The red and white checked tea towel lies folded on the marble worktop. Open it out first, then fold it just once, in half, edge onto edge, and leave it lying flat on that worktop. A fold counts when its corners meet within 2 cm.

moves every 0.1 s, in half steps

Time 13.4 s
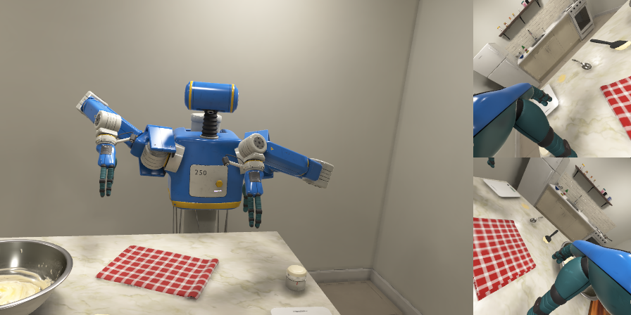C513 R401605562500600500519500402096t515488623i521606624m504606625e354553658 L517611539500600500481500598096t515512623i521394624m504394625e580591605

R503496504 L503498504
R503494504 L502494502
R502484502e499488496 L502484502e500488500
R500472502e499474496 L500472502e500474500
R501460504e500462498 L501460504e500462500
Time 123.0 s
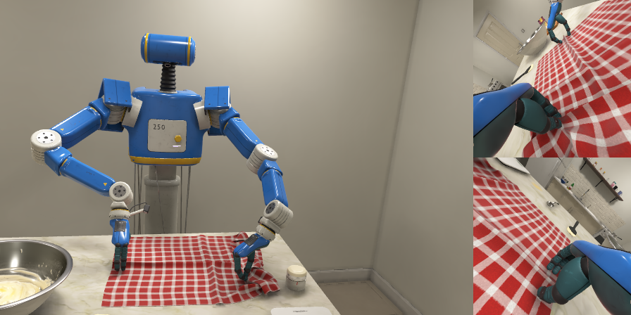C513 R419661541500600500519500402036t515520624i521570626m504572625e339582588 L517660534501600494586502551000t515460625i522449626m504454625e529586623

R498502502t500505500i500494500m500495500
Rt500505500i500494500m500495500
Rt500505500i500494500m500495500
Rt500505500i500494500m500495500
Rt500505500i500494500m500495500
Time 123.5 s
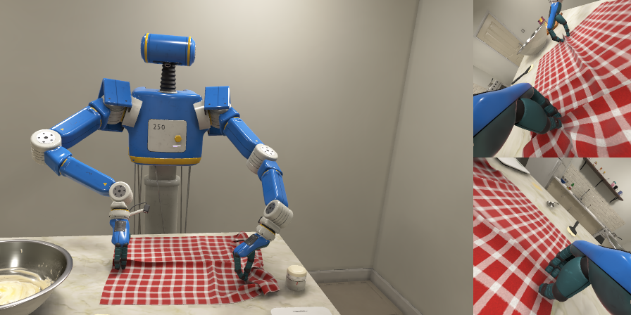C513 R419661541500600500519500402022t515526625i521562626m504564625e339582588 L517660534501600494586502551000t515460625i522449626m504454625e529586623

Rt500506500i500493500m500495500
Rt500506499i500493499m500495500
Rt500506499i500493499m500495500
Rt500505500i500494499m500495500
Ri500495500m500495500
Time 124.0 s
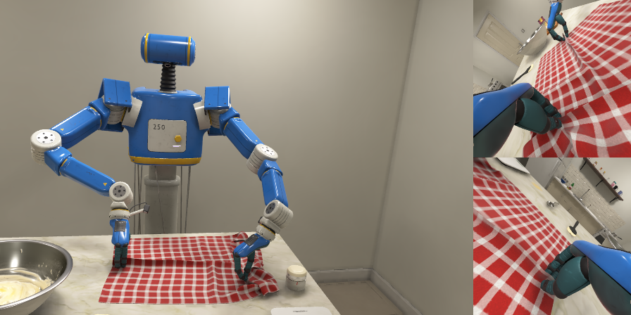C513 R419661541500600500519500402007t515532624i521553625m504557625e339582588 L517660534501600494586502551000t515460625i522449626m504454625e529586623

Rt500505500i500495499m500495500
Rt500506500i500494499m500495500
Rt500507500m500495500
Rt500502500m500494500
Rt501511496i499493497m500497498
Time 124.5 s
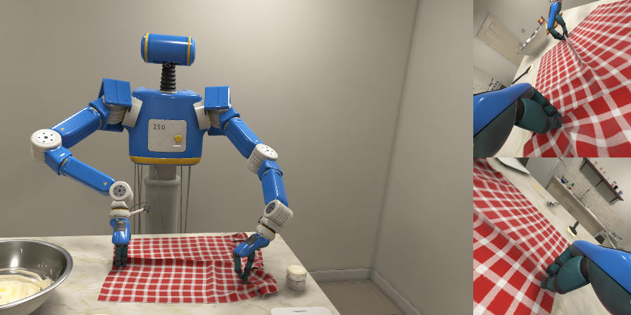C513 R419660541500600500519500402000t515534626i521550625m504550626e339582588 L517659534501600494586502551000t515460625i522449626m504454625e529586623

Rt503526490i498484493m501492495
Rt505538483i497478488m501489493
R496502503t505540481i497476487
Rm500489494
hold
hold
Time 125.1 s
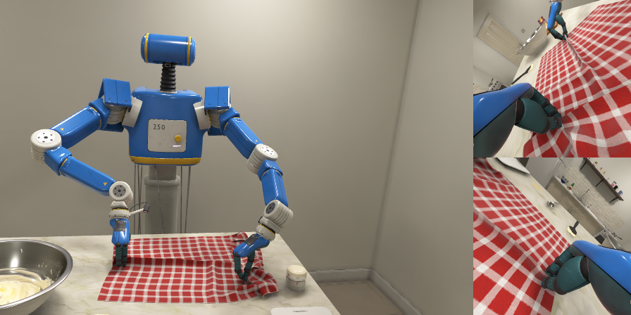C513 R419660541500600500519500402000t515535625i521549625m506548625e339582588 L517660534501600494586502551000t515460625i522449626m504454625e529586623

R492498499
R486494498
R479492497
R473492496
R466494493
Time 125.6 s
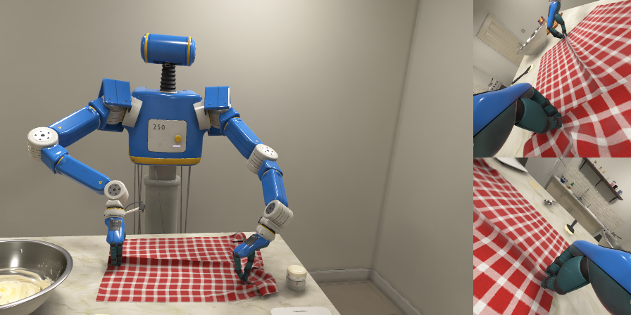C513 R415660540500600500518500402000t515535625i521549625m506548625e336580589 L517660534501600494586502551000t515460625i522449626m504454625e529586623

R460496492
R454498491500498500500
R452498490500496500500
R449496488500496498500
R449496488500496498500e473474510
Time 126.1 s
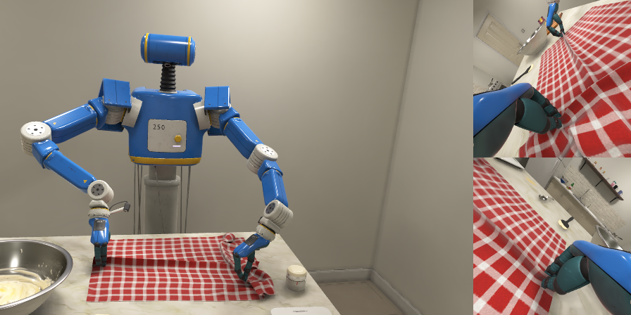C513 R403659537500600500521500402000t515536625i521549625m506548625e329577593 L516660534501600494586502551000t515460625i522449626m504454625e529586623

R452498490
R456498489498498502500
R464498492500498502500
R471496495500498500500
R483496497
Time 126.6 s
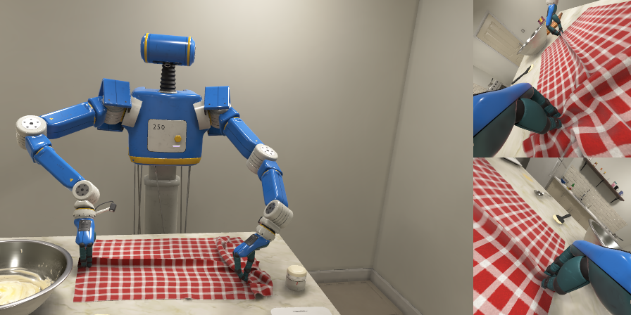C513 R393659535500600500523500403000t515536625i521549625m506548625e323572596 L516660534501600494586502551000t515460625i522449626m504454625e529586623

hold
hold
hold
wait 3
Lt504467483i497522489m501509494
Lt502485492i499507496m500496498
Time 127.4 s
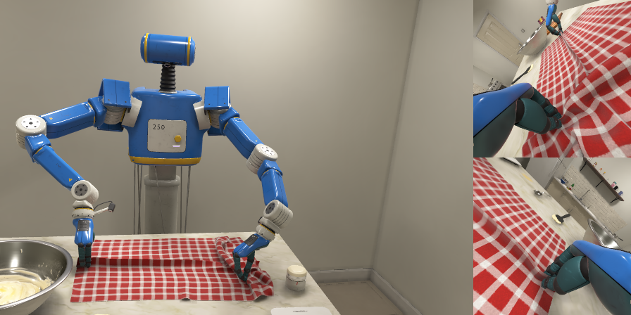C513 R393659534500600500523500403000t515536625i521549625m506548625e323572596 L516660534501600494586502551000t515460625i522449626m505453625e529586623

Lt501509499i500486501m500485501
Lt500519500i499484499m499473502
Lt500521500i499479499m500477500
Lt500514500i499487499m500487499
Lt500505500i500494500m500497499
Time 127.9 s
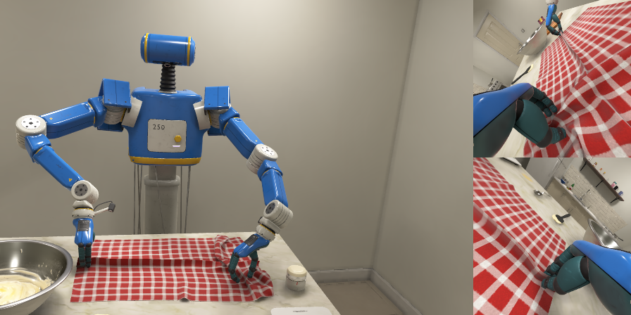C513 R393659534500600500523500403000t515536625i521549625m506548625e323572596 L516660534501600494586502551035t515478624i521429625m504427625e529586623

hold
L501488504t500499501
L501468504m500501500
L501450506
L503440508
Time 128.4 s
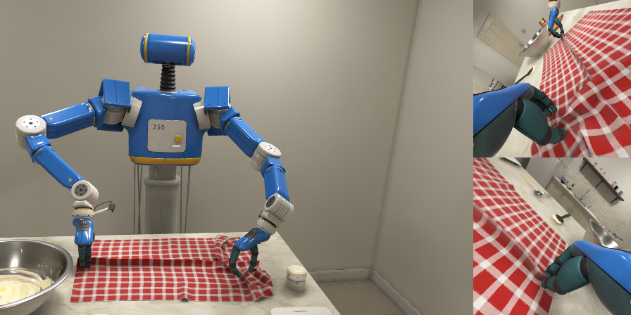C513 R393660534500600500523500403000t515536625i521549625m506548625e323572596 L517653534502600494586502551035t515478625i521428625m504428625e532584625

L506444509502500502500t500501499i500499500m500499500
L506458509502496502500
L507474515502484502500t500504499i500496500m500496500
L510484527504464501500t500504500
L512488537504446501500t500506500i500494500m500495500e558478559
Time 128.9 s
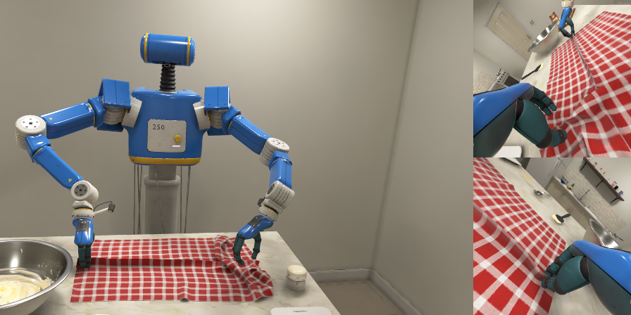C513 R393660534500600500523500403000t515536625i521549625m506548625e323572596 L519645538502600498576500565042t515482624i521425625m504424625e541581631

L513490544505434503500e559470565
L514490546503430504500t500506500i500495500m500495500
L511492545503432504500m500496500
L509496541501436504500
L506504539501444504500
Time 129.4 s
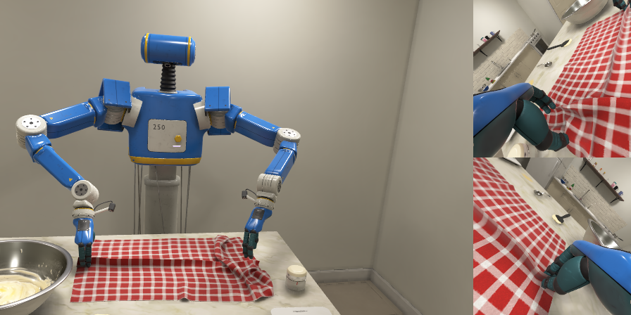C513 R393659535500600500523500403000t515536625i521549625m506548625e323572596 L522644548501600500532500595054t515488624i521419625m504419625e554572646

L506510538500450502500
L506518536500454500500
L507524533500456500500
L505528532500458500500
L505526528500464500500
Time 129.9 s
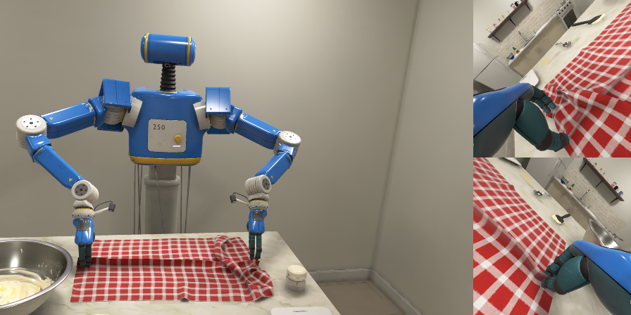C513 R393659534500600500523500403000t515536625i521549625m506548625e323572596 L524651557500600500487500599054t515488624i521419625m504418625e556577654

L504522522500474500500
L503514516500482500500
L500506510
hold
hold
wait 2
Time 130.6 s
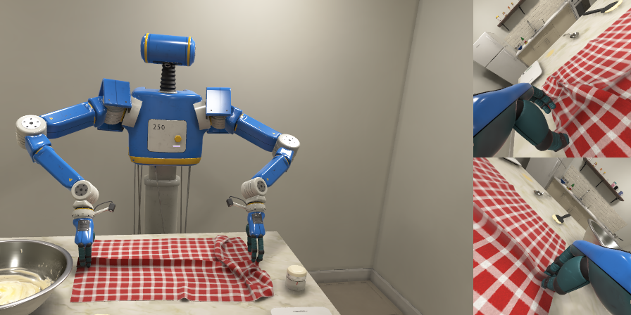C513 R393659534500600500523500403000t515536625i521549625m506548625e323572596 L524653560500600500477500597054t515488624i521419625m504418625e555581656

hold
L502498502
hold
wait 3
L498502500
L496508499
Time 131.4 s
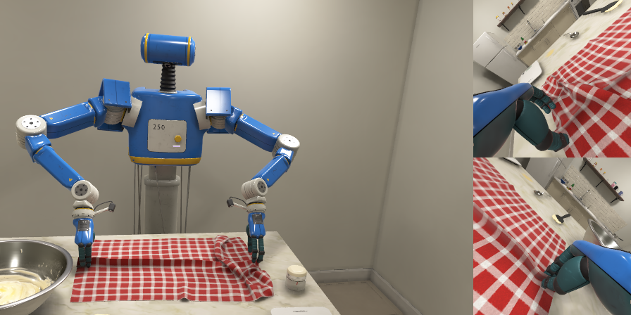C513 R393659534500600500523500403000t515536625i521549625m506548625e323572596 L524654560500600500477500597054t515488624i521419625m504418625e555581656

L494516499
L494518499
L494518499
L494514499
L496510501
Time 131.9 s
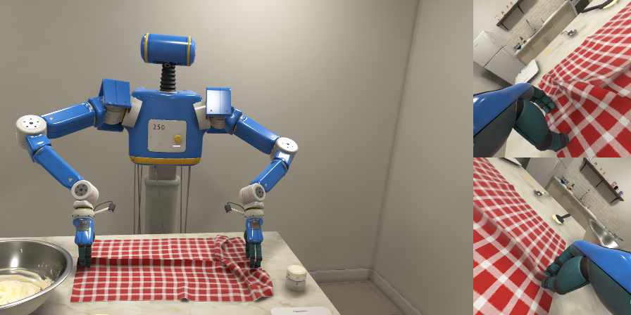C513 R393659534500600500523500403000t515536625i521549625m506548625e323572596 L523659559500600500477500597054t515488624i521419625m504418625e553584655

L498504502
hold
L500498502
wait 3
L498502502500498500500
L498506502
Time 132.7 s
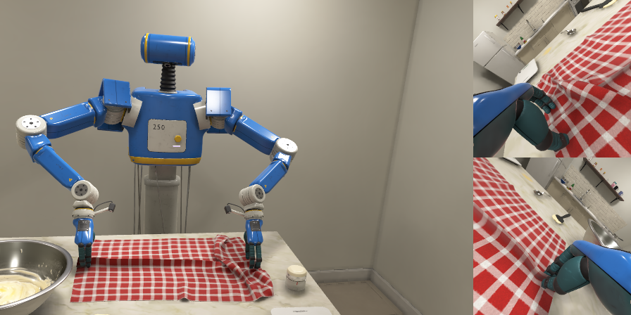C513 R393659534500600500523500403000t515536625i521549625m506548625e323572596 L523660559500600500477500597054t515488624i521419625m504418625e553585655

L500506502
L500504502
L501502504500500498500
L501504504
hold
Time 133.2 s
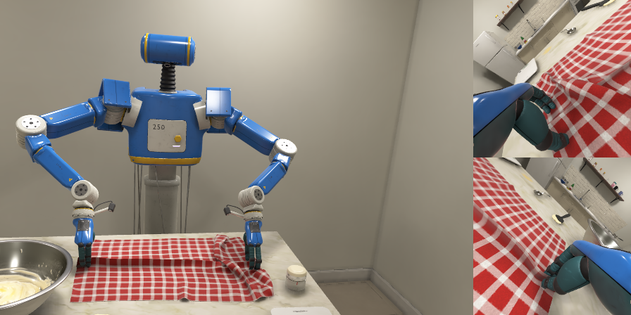C513 R393659535500600500523500403000t515536625i521549625m506548625e323572596 L523661559501600500476501597054t515488624i521419625m504419625e552586655

Lt500500501
R500498502 L500502502m500500501
Lt500494501i500505501m500504501
Lt500495500m500505500
L501504504i500505500m500505500
Lt500495500i500506500m500505500
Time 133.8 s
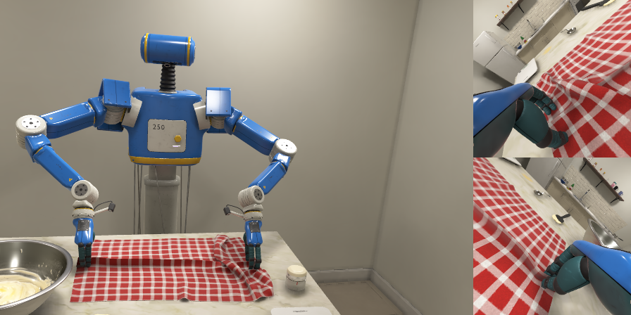C513 R393659535500600500523500403000t515536625i521549625m506548625e323572596 L523661559501600500476500597047t515484625i521423626m504423625e552586654

Li500506500m500505500
Lt500495500i500506500m500505500
L502502502t501495500i500506500m500505500
Lt501495500i500506500m500505500
Lt500495500i500506500m500505500
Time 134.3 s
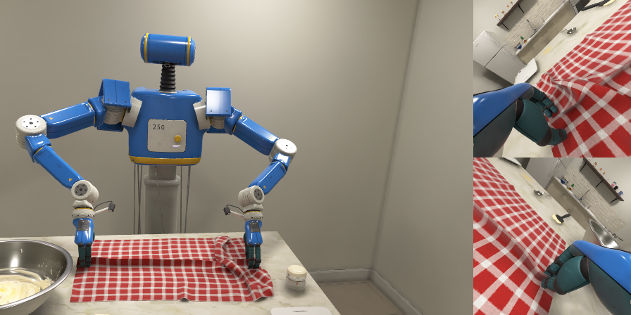C513 R393659535500600500523500403000t515536625i521549625m506548625e323572596 L523661559500600500476500597034t515479625i521431626m504430625e552586654

Lt500494500i500507500m500505500
Lt500494500i500507500m500505500
L501504504t500494500i500507500m500505500
Lt500494500i500507500m500505500
Lt500494500i500507500m500505500
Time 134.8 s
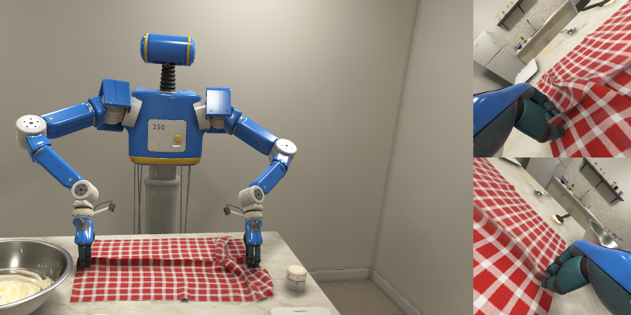C513 R393659535500600500523500403000t515536625i521549625m506548625e323572596 L523661559501600500476501597018t515472625i521441626m504438625e552586654

L501502504t500493499i500507499m500505500
Lt500493499i500507499m500505500
L501504504t500494500i500507499m500505500
Lt500495500m500505500
Lt500495500i500505499m500505500
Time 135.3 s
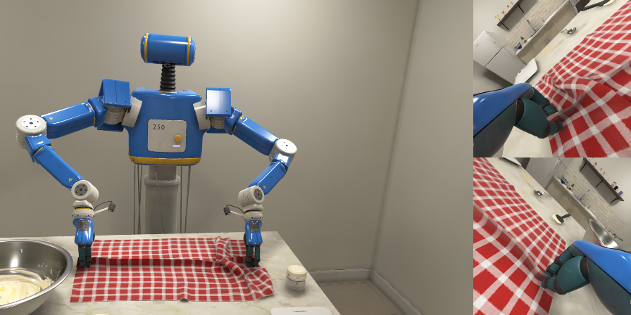C513 R393659535500600500523500403000t515536625i521549625m506548625e323572596 L523661559501600500476500597002t515465625i521450626m504445626e552586654

Lt500493500m500506500
L502502502t500498500m500506500
Lt500496499i500502499m500504499
L502504502t502482494i498511496m500505497
Lt503469487i497519491m501508495
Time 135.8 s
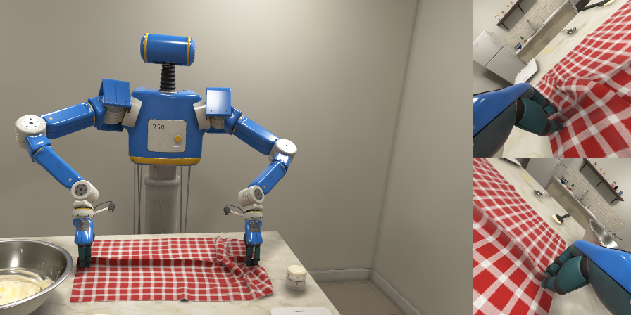C513 R393659535500600500523500403000t515536625i521549625m506548625e323572596 L523661559501600500476500597000t515463625i522450626m504451626e552586654

Lt505461480i496525486m501511493
hold
Li496524487
hold
hold
R500486500 L505488507
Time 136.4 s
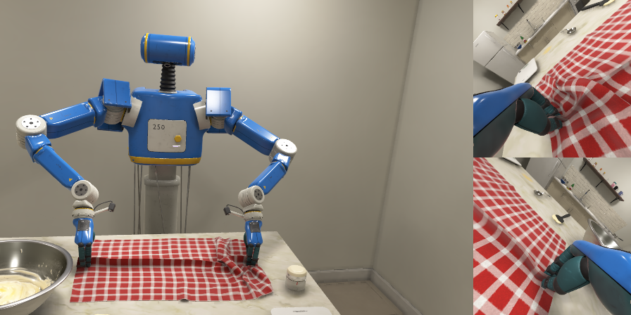C513 R393659535500600500523500403000t515536625i521549625m506548625e323572596 L523661559501600500476500597000t515461625i522451625m508451625e552586654

R502472498 L512474510
R502458498 L518456511
R500448498 L523444515
R499440496 L525436514
R501438494 L524434512
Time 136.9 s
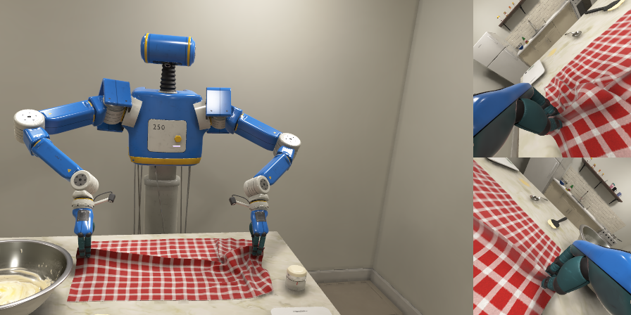C513 R393649533500600500523500403000t515536625i521549625m506548625e321566596 L528650561501600500476500597000t515461625i522451625m508451625e557578659

R503438491 L524434508
R504436489500498500500e501462494 L523432504
R505432483e501460494 L526430498
R506428477498500500500e503466493 L527428492498500500500
R506428473e505472493 L526426488
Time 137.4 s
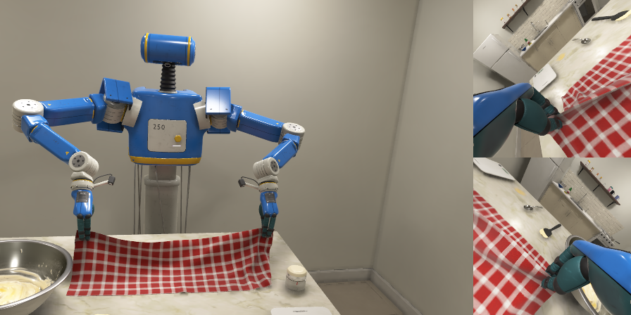C513 R394634530500600500524500403000t515536625i521549625m506548625e321557595 L534635562501600500476500597000t515461625i522451625m508451625e560568662

R507426468498500498500e509470490 L526426484498500500500
R507432468498500498500e509472490 L521432480496502501500
R507436470 L515436481
R506438475496500501500 L511440480498500498500
R506438473 L510438476
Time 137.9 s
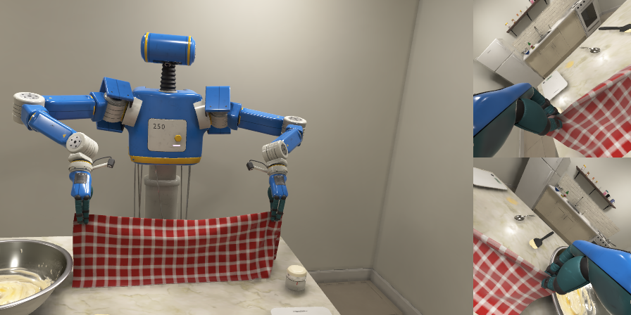C513 R396616521501600497523497403000t515536625i521549625m506548625e323550593 L539616556501600497477503597000t515461625i522451625m508451625e561560661

R506440473 L510440474
R506444473498500498500 L508442474498500500500
R506448477 L508448474
R505454479 L508454476498500498500
R503462483498500500500 L505464483498500498500
